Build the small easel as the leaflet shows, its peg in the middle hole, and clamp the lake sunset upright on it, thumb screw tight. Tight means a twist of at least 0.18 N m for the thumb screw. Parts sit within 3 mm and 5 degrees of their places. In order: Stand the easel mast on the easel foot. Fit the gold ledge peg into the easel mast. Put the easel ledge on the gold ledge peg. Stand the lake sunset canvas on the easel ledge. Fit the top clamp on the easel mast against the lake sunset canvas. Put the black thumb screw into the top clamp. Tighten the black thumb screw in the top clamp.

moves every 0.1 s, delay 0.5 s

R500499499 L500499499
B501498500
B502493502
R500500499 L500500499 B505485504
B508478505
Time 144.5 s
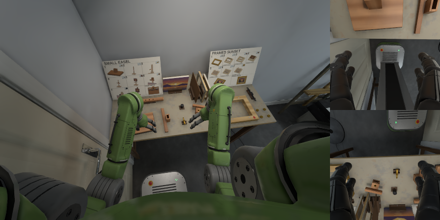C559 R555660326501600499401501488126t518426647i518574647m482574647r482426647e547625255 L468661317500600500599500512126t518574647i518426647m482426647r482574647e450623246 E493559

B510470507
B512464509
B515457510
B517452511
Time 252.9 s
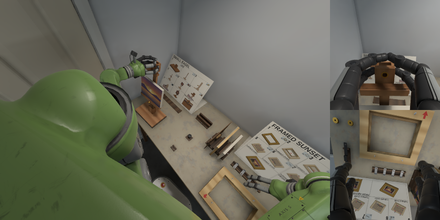C556 R606660251500600499425501566126t518426647i518574647m482574647r482426647e547624210 L486604402573514567567501426000t519509640i518498638m482474646r482526646e464624293 E542555

hold
hold
hold
hold
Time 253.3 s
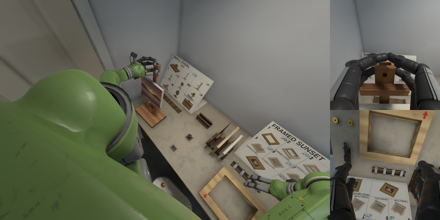C556 R606660251500600499425501566126t518426647i518574647m482574647r482426647e547624210 L486606401573514567567501426000t519509640i518498638m482474646r482526646e464625292 E542555

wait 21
L498506498
L497514497499501500500
L497518497
L498517497
L498517496499500501500
L498517496
L499512497
L499508497
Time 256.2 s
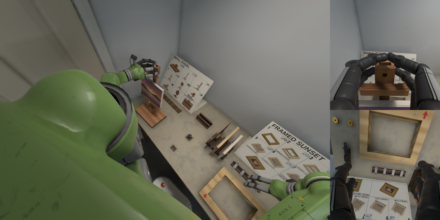C556 R606660251500600499425501566126t518426647i518574647m482574647r482426647e547624210 L485610401574515566567500426000t519509640i518498638m482474646r482526646e464625292 E542555

L499505497
L499504498
L499504498
L499504498501500499500
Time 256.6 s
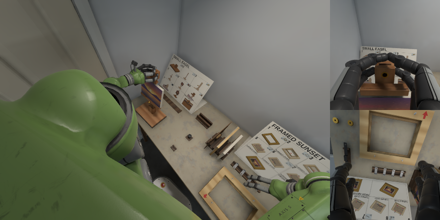C556 R606660251500600499425501566126t518426647i518574647m482574647r482426647e547624210 L484617400573516566567500426000t519509640i518498638m482474646r482526646e465627290 E542555

L499502498
hold
hold
hold
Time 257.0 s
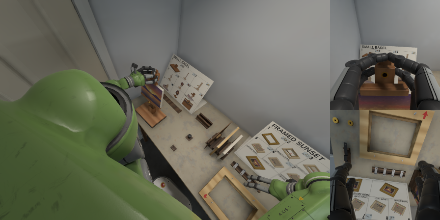C556 R606660251500600499425501566126t518426647i518574647m482574647r482426647e547624210 L484620400573516566567500426000t519509640i518498638m482474646r482526646e465628289 E542555

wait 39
Lt500499500i500501500m500529489r500471489
Lt500514504i500482506m500508497r500491497
Lt500525506i500467509m500492501r500508501
Lt500525505i500468507m500489501r500511501
Li500479503m500488501r500512501
Lm500493500r500507500
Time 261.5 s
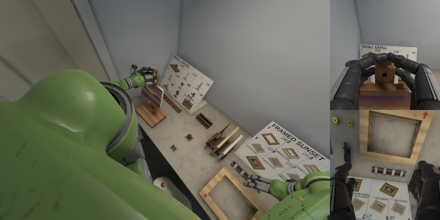C556 R606660251500600499425501566126t518426647i518574647m482574647r482426647e547624210 L484621399574515566567500426000t519509640i518498638m482474646r482526646e465629288 E542555

Lm500498500r500502500
L499499498
L492497491m500501500r500499500
L484495484t500499500i500501500m500502500r500498500
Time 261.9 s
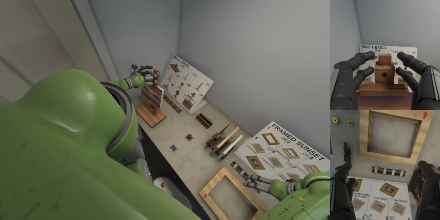C556 R606660251500600499425501566126t518426647i518574647m482574647r482426647e547624210 L484621399574515566567500426049t519534647i518469647m482466647r482534647e465629288 E542555

L477495477t500496499i500506499m500505499r500494499
L474497473499502501500t500498500i500502500m500502500r500498500
L474509467495508506500t500497500i500504500m500504500r500496500
L478522462490514511500t500491499i500512498m500513498r500487498
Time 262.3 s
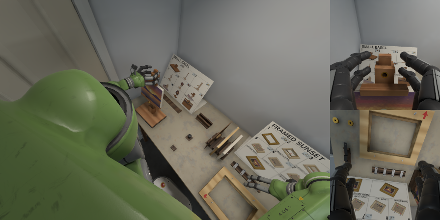C556 R606660251500600499425501566126t518426647i518574647m482574647r482426647e547624210 L483621399574515566567500426057t519537647i518464647m482462647r482538647e465629288 E542555

L488533462488519514500t500496500i500503500m500504500r500496500
L499540464487522516500t500493499i500509498m500509498r500490498
L511544466489523517500t500500501i500499501m500499501r500501501
L521544467491523517500t500497500i500505500m500505500r500495500
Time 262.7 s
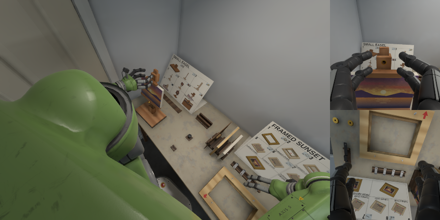C556 R606660251500600499425501566126t518426647i518574647m482574647r482426647e547624210 L474620389575517564565500424052t519534646i518467646m482465646r482534647e465628285 E542555

L529543469494522516500t500500501i500499501m500499501r500501501
L533540471496521516500t500497500i500503500m500504500r500496500
L537538474497519516500t500492498i500509498m500509498r500490498
L500499499500500500500t500499500i500501500m500501500r500499500
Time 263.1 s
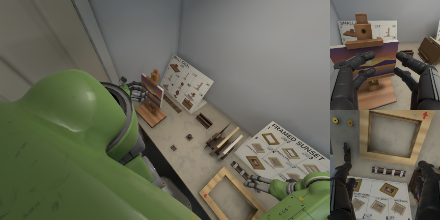C556 R606660251500600499425501566126t518426647i518574647m482574647r482426647e547624210 L470635373582542539543497410037t519527646i518475645m482474645r482525645e462625287 E542555

Lt500496499i500505499m500505499r500496499
Lt500494499i500507498m500507498r500493498
Lt500492498i500510497m500510497r500490497
hold
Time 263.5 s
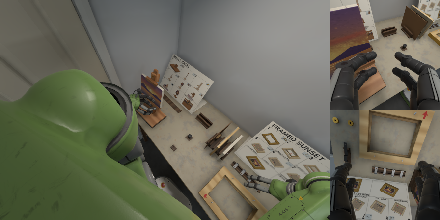C556 R606660251500600499425501566126t518426647i518574647m482574647r482426647e547624210 L482654360577562510515497401033t519525647i518476646m482476646r482523646e465625285 E542555

Lt500505502i500493503m500493503r500508503
Lt500510503i500487504m500487504r500514504
Lt500509502
hold
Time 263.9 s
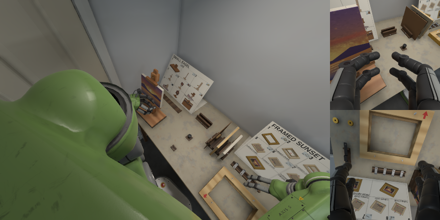C556 R606660251500600499425501566126t518426647i518574647m482574647r482426647e547624210 L481651361579560513518497402018t519518645i518484644m482484644r482516644e465625285 E542555

Lr500502500
L504504495499504504500
L511509489498508509500
L522516482498513515500
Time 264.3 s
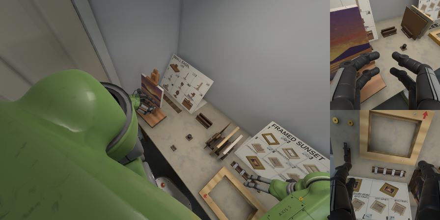C556 R606660251500600499425501566126t518426647i518574647m482574647r482426647e547624210 L480651361579560513518497402027t519523647i518479646m482479646r482521646e465625285 E542555

L533522477498517518500
L541526474499518519500
L545527474500517518500
L549526476501516517500
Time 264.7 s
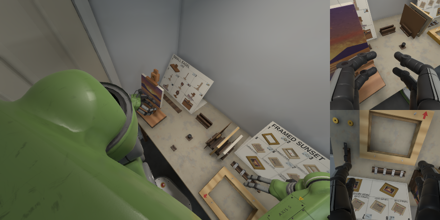C556 R606660251500600499425501566126t518426647i518574647m482574647r482426647e547624210 L482653360577563509515497401034t519525647i518475647m482475647r482525647e466625285 E542555

L553524479503515516500
L555522480505514515500
L555522481506513514500
L555522483507513514500
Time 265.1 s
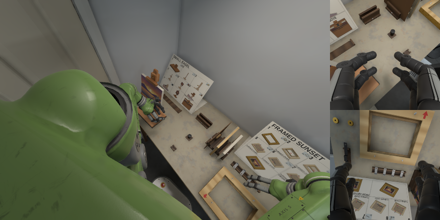C556 R606660251500600499425501566126t518426647i518574647m482574647r482426647e547624210 L495663350558581492492496400034t519525647i518475647m482475647r482525647e469626281 E542555

L555522485508512515500
L553523489509512516500
L549525491510511516500
L535524494509508511500
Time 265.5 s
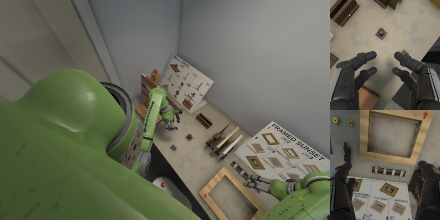C556 R606660251500600499425501566126t518426647i518574647m482574647r482426647e547624210 L517674341534593486472496404034t519525647i518475647m482475647r482525647e472631278 E542555

L518520496505504506500
L506512498502501502500
L500504500
hold
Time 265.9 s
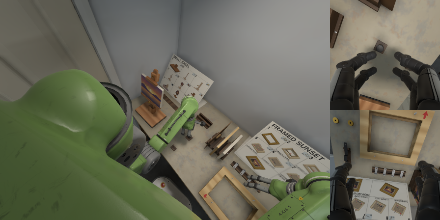C556 R606660251500600499425501566126t518426647i518574647m482574647r482426647e547624210 L539685336508599493455498411034t519525647i518475647m482475647r482525647e479633284 E542555

L499500500
hold
L500507500
L499515501
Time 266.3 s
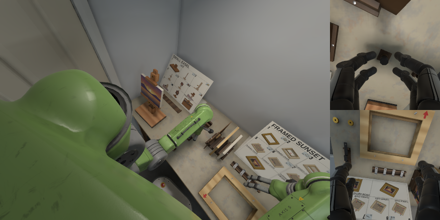C556 R606660251500600499425501566126t518426647i518574647m482574647r482426647e546624210 L546692334499600500450499413034t519525647i518475647m482475647r482525647e486634287 E542555

L498519501
L498518500501499499500
L499514499
L499510499
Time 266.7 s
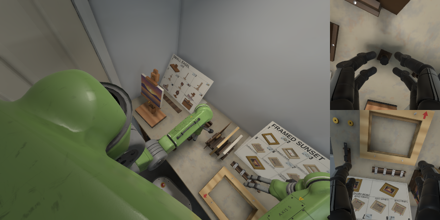C556 R606660251500600499425501566126t518426647i518574647m482574647r482426647e547624210 L546692335500600500450500413034t519525647i518475647m482475647r482525647e486634287 E542555

L499507499
L499506500
hold
L499501499
